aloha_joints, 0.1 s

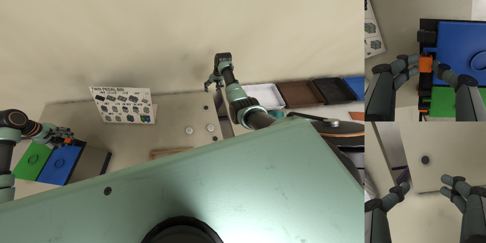R joints 35 15 56 12 -92 -83, 590 -371 245, 1 0 -100, 26 97 0, 51, tips 0 -35 145, 12 34 146, -12 33 146. L joints 5 52 93 51 -97 -23, 437 502 320, 0 0 -100, -91 42 0, 17, tips 0 17 146, 12 -17 146, -12 -16 146. Torso joints 943. Base. Camera 112 -15 922, 40 -12 -91, -27 -96 0
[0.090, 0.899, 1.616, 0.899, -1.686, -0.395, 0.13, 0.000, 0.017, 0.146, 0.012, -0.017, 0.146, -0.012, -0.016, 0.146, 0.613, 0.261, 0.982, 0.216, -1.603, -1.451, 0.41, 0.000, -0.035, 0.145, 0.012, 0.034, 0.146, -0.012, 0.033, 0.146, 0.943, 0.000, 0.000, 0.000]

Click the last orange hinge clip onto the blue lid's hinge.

[0.090, 0.897, 1.615, 0.896, -1.686, -0.396, 0.02, 0.000, 0.002, 0.139, 0.012, -0.004, 0.141, -0.012, -0.003, 0.141, 0.614, 0.261, 0.982, 0.216, -1.603, -1.451, 0.41, 0.000, -0.035, 0.145, 0.012, 0.034, 0.146, -0.012, 0.034, 0.146, 0.943, 0.000, 0.000, 0.000]
